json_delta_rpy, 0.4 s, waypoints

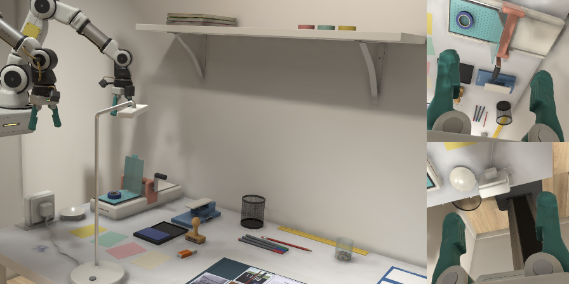R 399 52 354, 0 0 -100, 0 -100 0, 72. L 346 416 355, 0 0 -100, 0 100 0, 72. Camera 1640 -802 627, -57 79 -21, 80 59 5

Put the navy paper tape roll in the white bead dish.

{"right": {"position": {"x": -0.1, "y": -0.1, "z": -0.1}, "rotation": {"roll": 0.1, "pitch": -0.1, "yaw": 0.0}}, "left": {"position": {"x": 19.6, "y": -30.7, "z": -84.2}, "rotation": {"roll": 0.3, "pitch": -0.2, "yaw": 26.1}}}
